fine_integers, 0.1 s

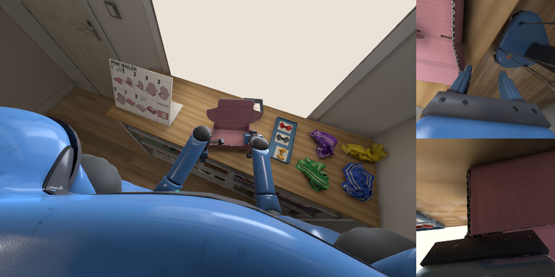R 583 -112 27, 66 13 -74, -19 98 0, 13. L 381 114 57, 0 0 -100, -98 -21 0, 60. Camera 90 17 824, 46 11 -88, 24 -97 0
58305,-11202,2681,-2306,23972,927,1346,38131,11371,5745,24372,-19738,-18,6001

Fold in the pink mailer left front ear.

58326,-11394,1877,-2409,23669,962,885,38276,11293,5735,24365,-19760,-7,5677
